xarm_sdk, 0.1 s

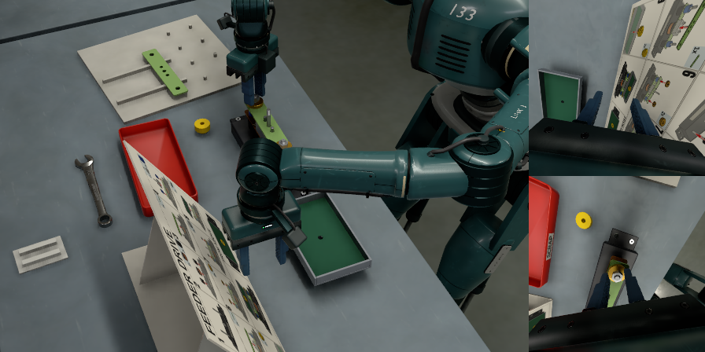R 391 -209 115, -1 0 -100, -89 -46 1, 26. L 584 222 151, 0 -1 -100, 100 -8 0, 50. Base. Camera 933 973 1128, -31 -65 -69, -90 44 -2
right.set_servo_cartesian([390.8, -208.5, 115.3, 179.6, 0.3, -62.6])
right.set_gripper_position(202)
left.set_servo_cartesian([584.2, 222.2, 150.8, -179.8, 0.6, 85.2])
left.set_gripper_position(388)
base.move(0.0, 0.0, 0.0)

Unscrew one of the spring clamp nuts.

right.set_servo_cartesian([390.5, -208.5, 115.6, 179.6, 0.4, -85.6])
right.set_gripper_position(1)
left.set_servo_cartesian([584.2, 222.2, 151.0, -179.8, 0.6, 85.2])
base.move(-0.1, 0.0, 0.0)
